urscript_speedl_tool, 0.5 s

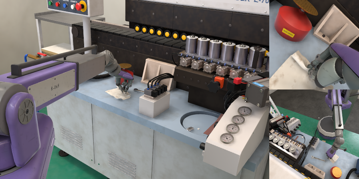R -46 620 1358, 2 100 3, 79 -4 61, 0, tips 18 45 119, 25 55 121, 6 52 120, -8 29 65, -17 31 57. Camera 669, 1 41 91, 100 -2 0

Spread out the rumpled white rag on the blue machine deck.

speedl(in_tool([0.001, 0.001, -0.006, 0.00, 0.00, 0.00]), a=5)
rq_move(216)
set_thumb([-0.012, -0.085, 0.045])
set_index([0.008, 0.051, 0.019])
set_middle([0.003, 0.052, 0.023])
set_ring([-0.002, 0.003, 0.026])
set_little([-0.003, 0.001, 0.024])
